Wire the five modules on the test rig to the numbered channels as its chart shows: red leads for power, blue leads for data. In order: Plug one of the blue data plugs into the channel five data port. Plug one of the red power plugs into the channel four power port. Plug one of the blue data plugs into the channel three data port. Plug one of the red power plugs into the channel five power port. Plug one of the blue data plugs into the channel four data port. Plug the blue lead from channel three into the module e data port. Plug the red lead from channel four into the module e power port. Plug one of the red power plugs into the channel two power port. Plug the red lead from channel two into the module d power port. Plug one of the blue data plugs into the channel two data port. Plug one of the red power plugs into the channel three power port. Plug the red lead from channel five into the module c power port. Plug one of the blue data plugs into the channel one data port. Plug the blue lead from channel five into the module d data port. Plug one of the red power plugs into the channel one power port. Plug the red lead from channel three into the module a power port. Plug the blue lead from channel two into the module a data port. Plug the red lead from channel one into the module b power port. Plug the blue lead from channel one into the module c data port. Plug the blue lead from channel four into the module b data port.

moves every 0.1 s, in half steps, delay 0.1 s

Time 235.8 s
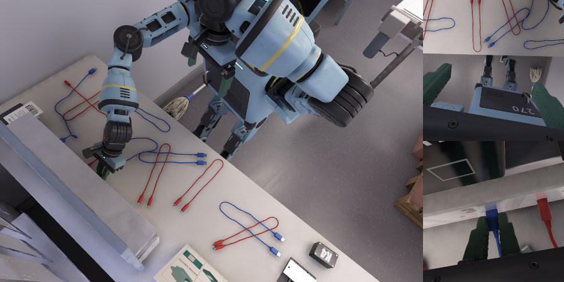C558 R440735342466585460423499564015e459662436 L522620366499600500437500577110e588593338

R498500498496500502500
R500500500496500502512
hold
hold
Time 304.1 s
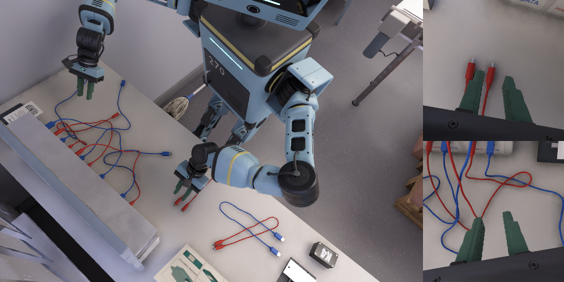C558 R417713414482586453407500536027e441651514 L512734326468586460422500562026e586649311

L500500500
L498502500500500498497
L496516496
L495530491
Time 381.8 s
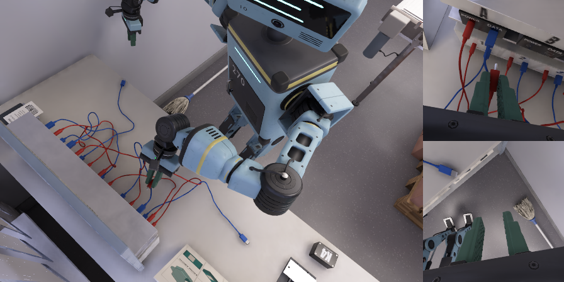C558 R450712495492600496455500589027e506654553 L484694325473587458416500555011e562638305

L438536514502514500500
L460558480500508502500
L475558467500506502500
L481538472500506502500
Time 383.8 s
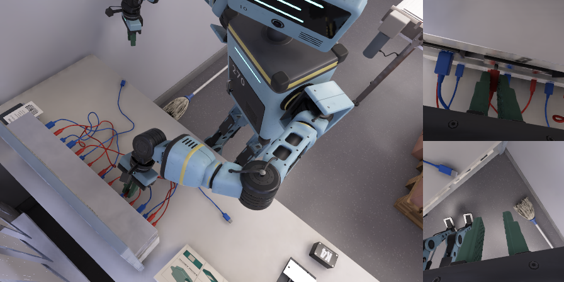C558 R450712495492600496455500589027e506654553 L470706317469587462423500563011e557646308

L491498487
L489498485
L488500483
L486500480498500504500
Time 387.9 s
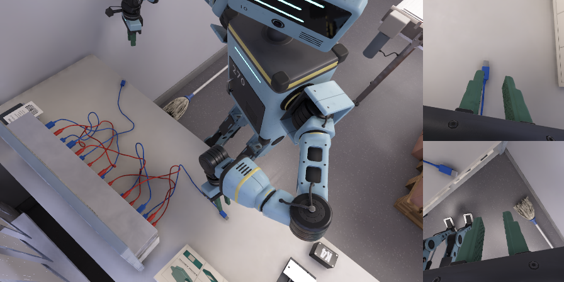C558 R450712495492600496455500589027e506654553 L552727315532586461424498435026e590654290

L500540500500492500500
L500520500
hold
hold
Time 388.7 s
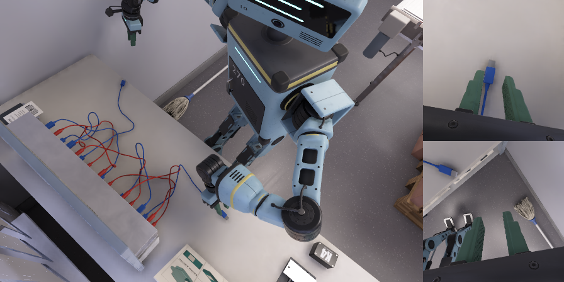C558 R450712495492600496455500589027e506654553 L554737314536585463429499430026e588659291

L509544495498496496500e485516505
L506538499498498496500
L502528500
L500516500
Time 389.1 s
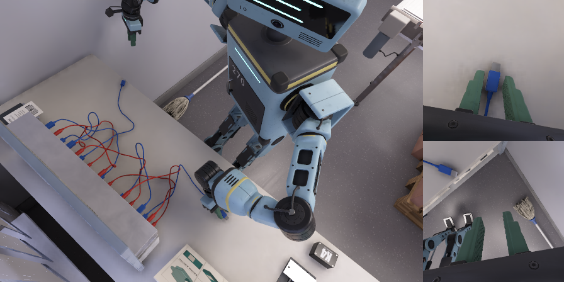C558 R450712495492600496455500589027e506654553 L555745314539584462430501428026e586662292

hold
hold
L500502500500500500473
hold
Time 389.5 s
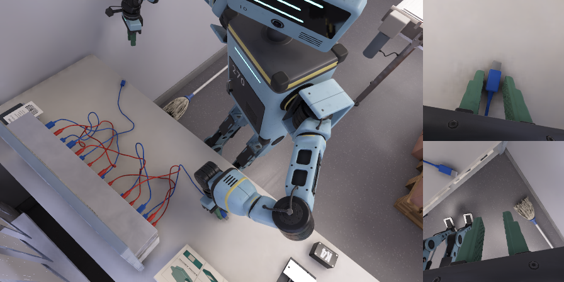C558 R450712495492600496455500589027e506654553 L555746314539584462430500428020e585662292

hold
hold
hold
hold
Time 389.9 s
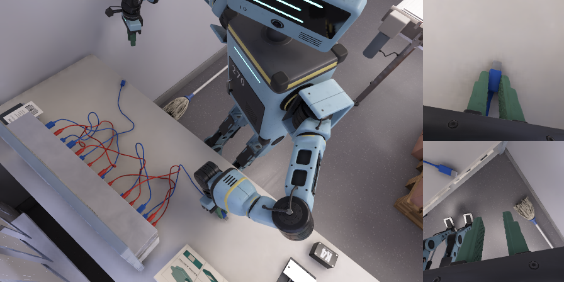C558 R450712495492600496455500589027e506654553 L555746314539584462430500428015e585662292

hold
L502480500502502500500
L502456500502506500500
L496428502500512502500
L485416505500516502500
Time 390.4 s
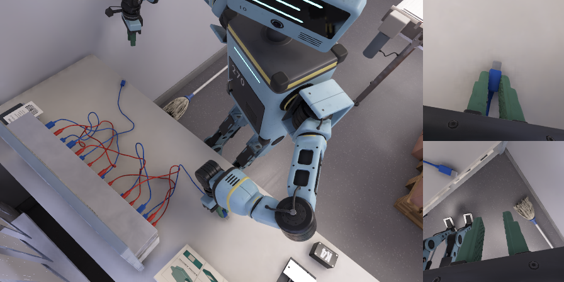C558 R450712495492600496455500589027e506654553 L555740314537584461428500431015e588658291

L456420516502524500500
L425432527502532500500e446460519
L402446536500538500500e423464530
L392456539500542500500e418470538
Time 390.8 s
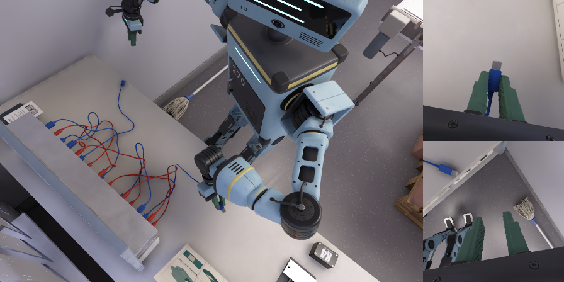C558 R450712495492600496455500589027e507653553 L544723318528585455415500447015e579650294

L389462541502542500500e419476542
L389462541502542502500
L389460541502542502500
L387460543502542502500
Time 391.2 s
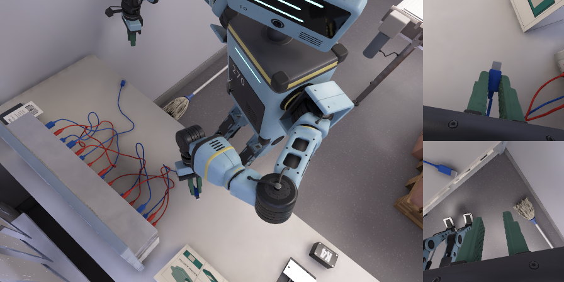C558 R450712495492600496455500589027e506654553 L520715327513585450403500475015e563645304

L387462543502542502500
L387462541500542502500
L387460541500542502500
L389462541502542500500
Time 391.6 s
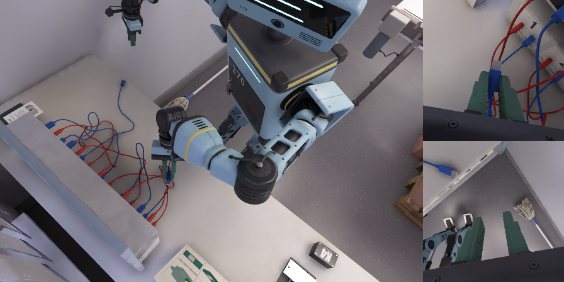C558 R450712495492600496455500589027e506654553 L495706336497586449400500506015e551641315

L389462541502544500500
L387462541502544502500
L387460543502542502500
L387462543502540502500
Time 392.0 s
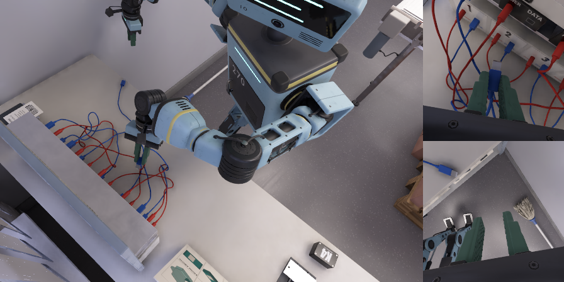C558 R450712495492600496455500589027e506654553 L471698345482586453407500537015e542639327

L391476541502536502500
L398498532500528502500
L425534505500516502500
L454562479500508502500
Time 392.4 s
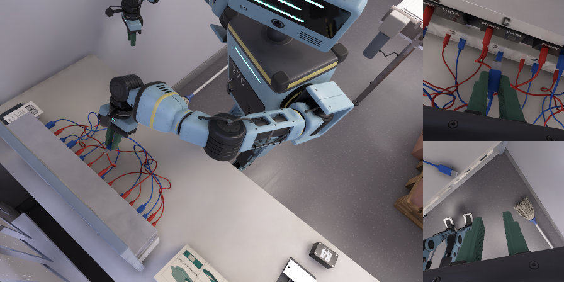C558 R450712495492600496455500589027e506654553 L449694352472587459418500558015e533643342

L473562465500508502500
L481544470500508502500
L488522481
L497508494500502500500
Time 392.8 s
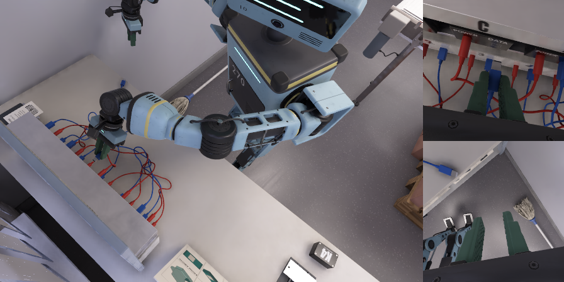C558 R450712495492600496455500589027e506654553 L444705346469587461422500562015e533650342

L500500500
hold
hold
hold
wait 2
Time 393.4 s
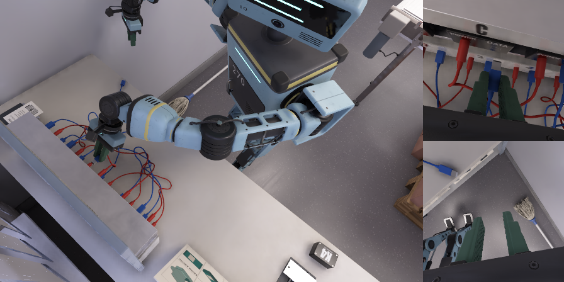C558 R450712495492600496455500589027e506654553 L443706346468587461422500563015e533650342

hold
L498500498
L499500492498500502500
L497500490496500504500
L497500488496500504500
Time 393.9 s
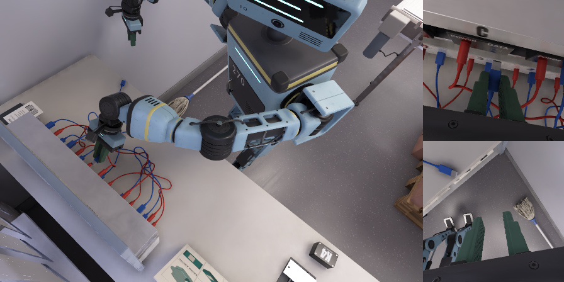C558 R450712495492600496455500589027e506654553 L443706345467586460422500563015e533650341

L497500488496500504500
L497500488496500504500
L495500489
L493500489
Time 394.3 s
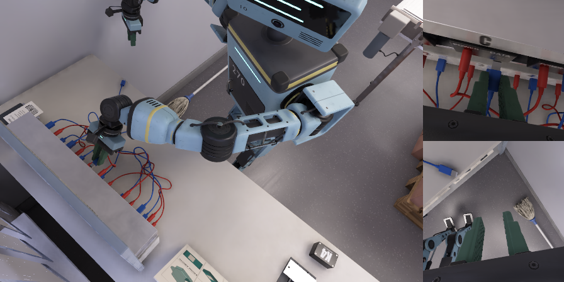C558 R450712495492600496455500589027e506654553 L442706342466584457422500563015e533650341

L493500491
L493500491
L491500489
L491500487498500500500
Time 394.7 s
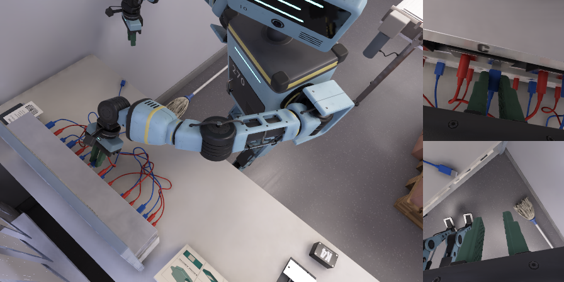C558 R450712495492600496455500589027e507654553 L441706341466584458422500563015e533650342

L489500485
L489500485
L488500483
L486500480
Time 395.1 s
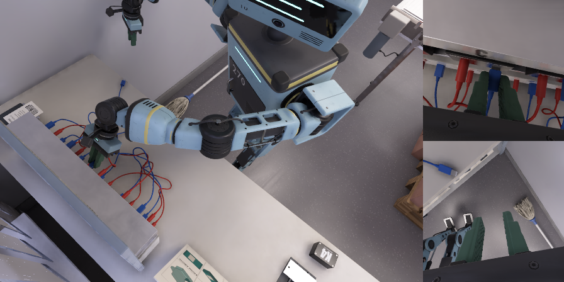C558 R450712495492600496455500589027e507654553 L440706340467585458422500563015e532651343

L482500476
L484500478
L498502498500500500500
L498502498498500502500
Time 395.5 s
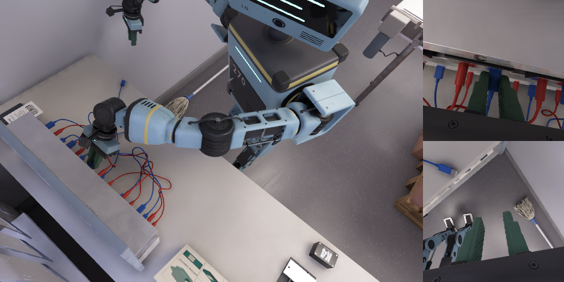C558 R450712495492600496455500589027e507654553 L440706339467585459422501563015e532652344

hold
hold
hold
hold
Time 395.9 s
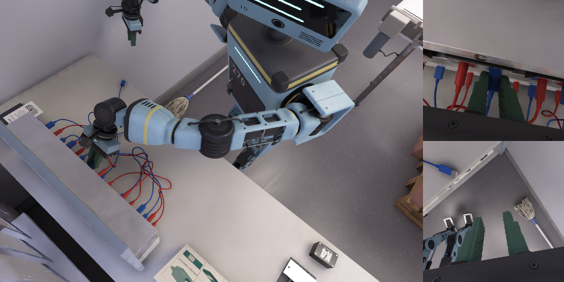C558 R450712495492600496455500589027e506654553 L440706339467584458422501563015e532651344

L500500498500500504500
L502500498498500504512
hold
hold
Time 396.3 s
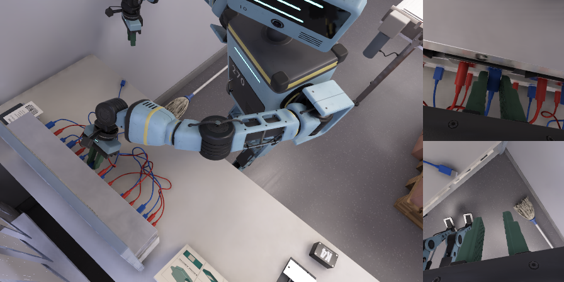C558 R450712495492600496455500589027e506654553 L440706339465583457422500563027e532651342

hold
L502498504
L507488511
L518474520
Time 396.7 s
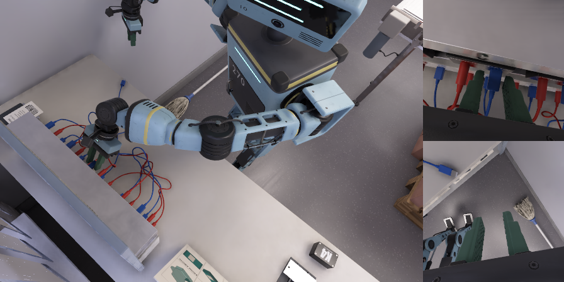C558 R450712495492600496455500589027e506654553 L440705340465583457422500563027e533650342

L537466532502504498500
L558468538502508498500
L579488536502514498500
L593514531502518498500
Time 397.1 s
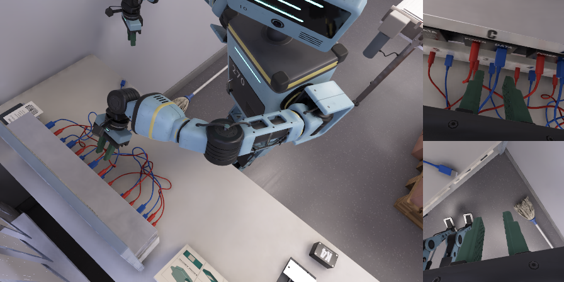C558 R450712495492600496455500589027e507654553 L452699348463584460426500567027e538643332

L602530528502522498500
L604536528502522498500
L606536529502524496500
L606536529502524496500
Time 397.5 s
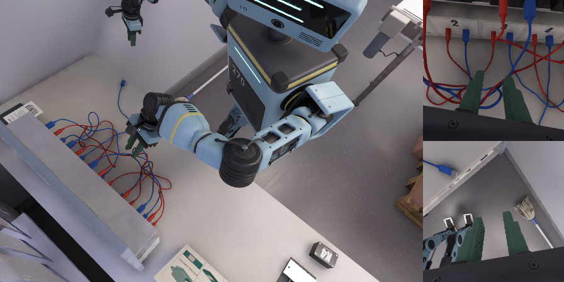C558 R450712495492600496455500589027e507654553 L474706354458585468438499579027e548642318

L602534528500522496500
L590532525500520496500
L566524519502518496500
L543518512502516498500
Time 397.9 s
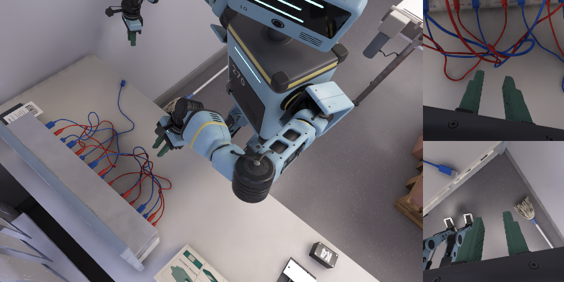C558 R450712495492600496455500589027e506654553 L492712359455586475451500587027e555644310

L522510504500510498500
hold
hold
hold
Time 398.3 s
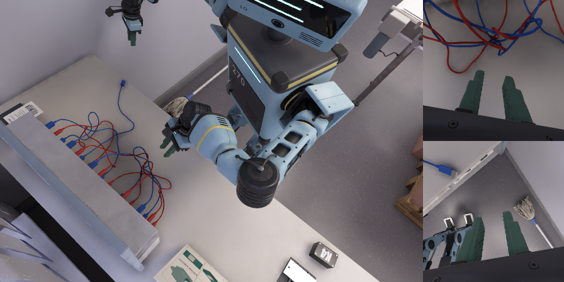C558 R450712495492600496455500589027e506654553 L495713360454586477455500589027e557644309

B500499503
B499494512
B497487527
B496479542
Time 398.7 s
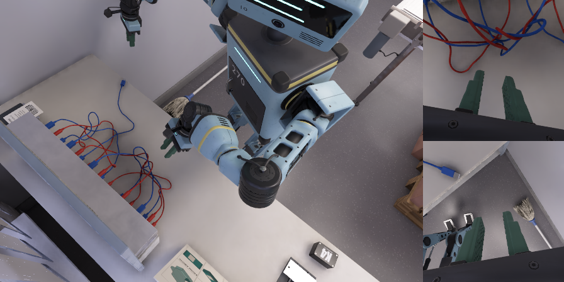C558 R448712493492600496453500588027e505654552 L496713359455586476453500588027e558644309

B496473553
B496469561
L498500502 B496467566
B496467567
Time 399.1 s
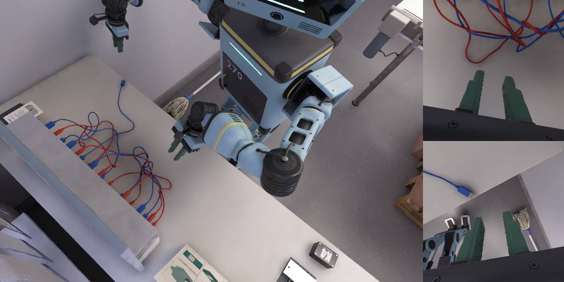C558 R435712481493600495439500579027e484654549 L505713357460586469439500579027e573644316

B496468564
B496472557
B496477548
B497483536
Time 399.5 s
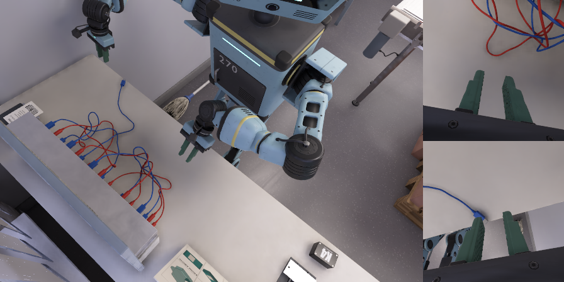C558 R423712463495600493425500566027e454654537 L516713355467586461425500566027e592644331

B498490521
hold
hold
hold
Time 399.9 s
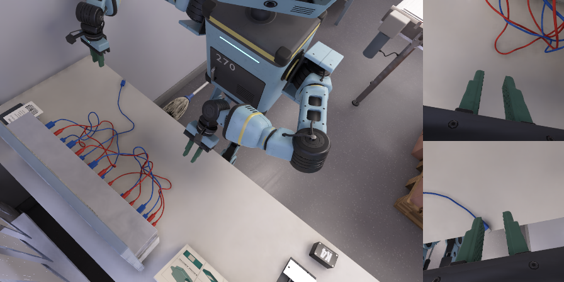C558 R421712459495600493422500563027e449654535 L518713355468586460422500563027e595644333

hold
hold
R500502500493510505500
R502502500489522511500
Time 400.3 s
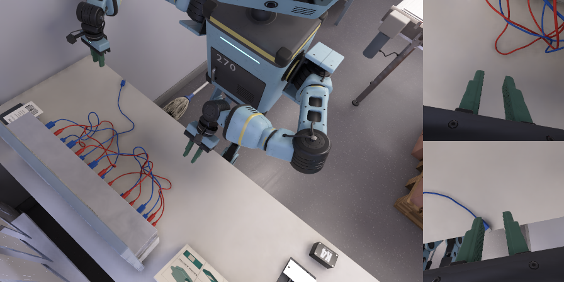C558 R422712459493599492424500565027e450654536 L518713355468586460422500563027e595644333

R508506501489540513500
R512510501489558513500
R516512502491568511500
R516514502495572512500
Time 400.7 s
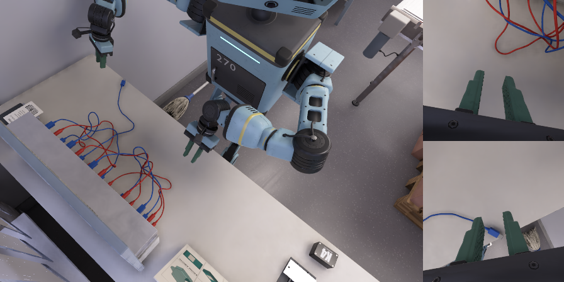C558 R424714459480597490455500589027e452656539 L518713355468586460422500563027e595644333

R516514502497574512500
R518514502497574512500
R518514502499574510500
R518516502501576510500
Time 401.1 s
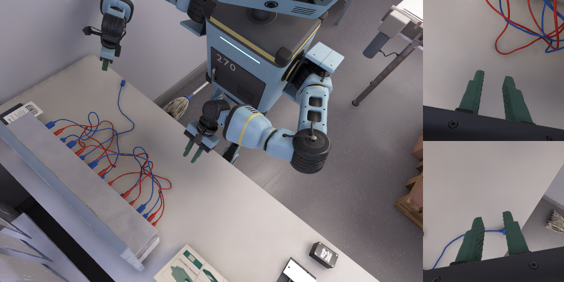C558 R428717460469595503508500600027e449655534 L518713355468586460422500563027e595644333

R518514500501576510500e471480445
R518514500503574508500e472478439
R518514502505574509500
R520518502505574509500
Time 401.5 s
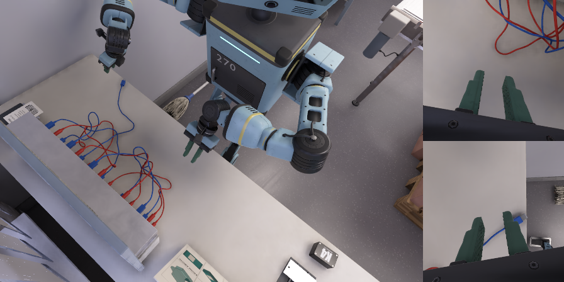C558 R432721460470592523560499580027e443651521 L518713355468586460422500563027e595644333

R518516502505574507500
R518516502508576505500
R518518502508576505500e487498448
R518520502508574505500e490500457
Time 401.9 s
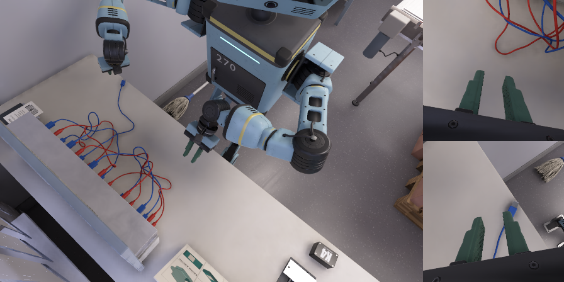C558 R435724461484589542593500536027e440650510 L518713355468586460422500563027e595644333

R516524502508570503500e493506465
R514528501508564501500
R508534499504546498500
R504538500502528500500
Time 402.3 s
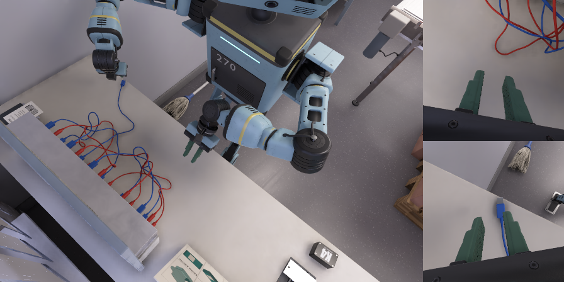C558 R438730461504587550600500492027e438653504 L518713355468586460422500563027e595644333

R500524500500512500500
hold
hold
hold
R505516509
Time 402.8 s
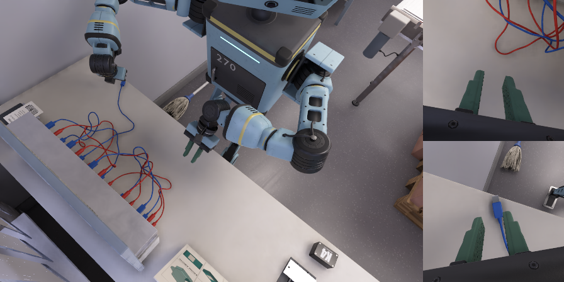C558 R438733461507586550599500486027e438654503 L518713355468586460422500563027e595644333

R508532517498502500497
R508544521
R506548517
R505542509
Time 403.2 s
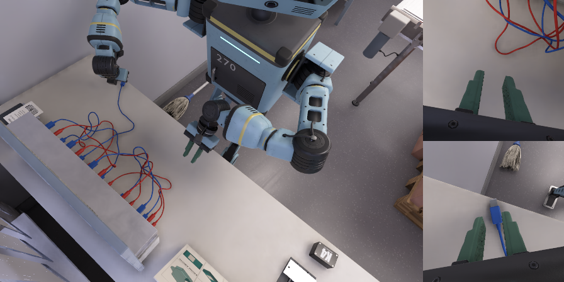C558 R440740464508587549599499485024e438657504 L518713355468586460422500563027e595644333

R502532502500500502500
R500518500
R500506500
hold
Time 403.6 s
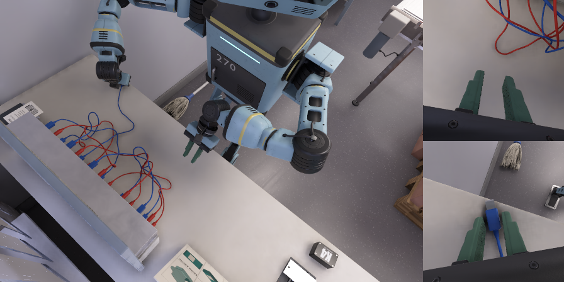C558 R440746465507587549599500485024e438659503 L518713355468586460422500563027e595644333

R500500500500500500476
hold
hold
hold
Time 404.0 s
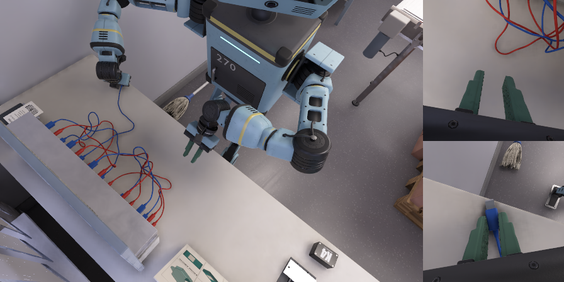C558 R440746465507587549599500485015e438659503 L518713355468586460422500563027e595644333

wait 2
R500480500500496500500
R500460496500490500500e499480506
R506442479500478500500e499472492
R513436453500464500500
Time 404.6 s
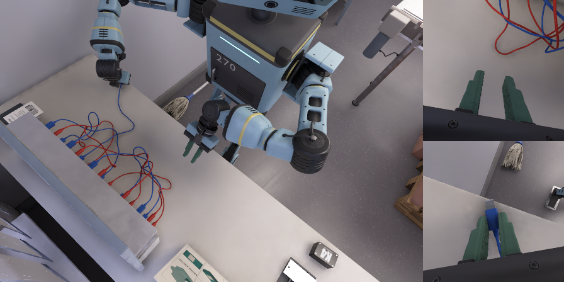C558 R440741464505587549600500490015e438655503 L518713355468586460422500563027e595644333

R520442422500452500500
R526462402502444500500
R529468390502440500500
R529468388500440500500
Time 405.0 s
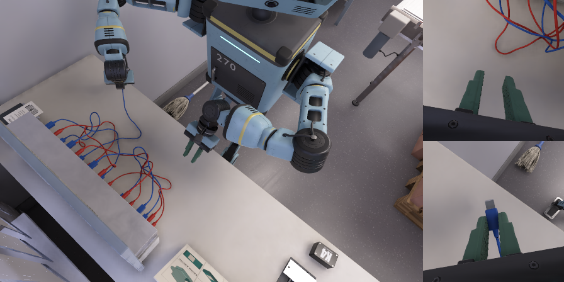C558 R445730446486587548596500528015e438651486 L518713355468586460422500563027e595644333

R529468390500440500500e514476401
R531470391500440500500e522474404
R531470391500440500500
R529468388498442500500
